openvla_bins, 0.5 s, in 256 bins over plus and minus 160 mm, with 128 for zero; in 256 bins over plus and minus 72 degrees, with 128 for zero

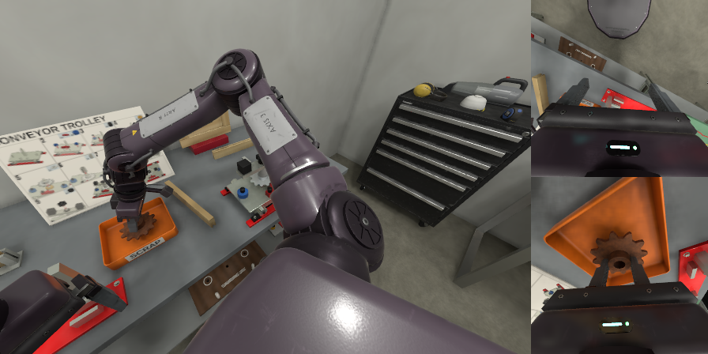R -406 140 552, -33 76 56, 30 64 -70, 39. L -248 222 221, 0 74 68, -46 60 -65, 110. Camera 537, 0 -74 -68

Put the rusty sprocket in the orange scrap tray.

128 145 144 128 128 128 68 128 128 128 128 128 128 255
